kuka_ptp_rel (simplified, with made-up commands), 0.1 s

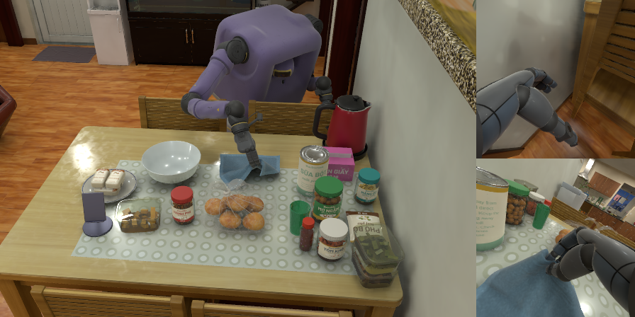R joints 40 63 -6 93 43 -66 50, 622 -554 855, 32 13 -94, 77 -61 18, 0, tips 16 30 106, 26 44 107, 7 44 107. L joints 4 10 -28 132 -1 -80 63, 418 82 665, 1 -54 -84, -92 -32 20, 83, tips 17 11 104, 26 -92 107, 7 -92 107. Torso joints 179. Camera 1559 -1418 1794, -62 52 -59, 64 77 0

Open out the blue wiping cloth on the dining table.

R: PTP_REL {A1 -2.92, A2 0.13, A3 1.30, A4 1.43, A5 -2.32, A6 3.44, A7 0.44}
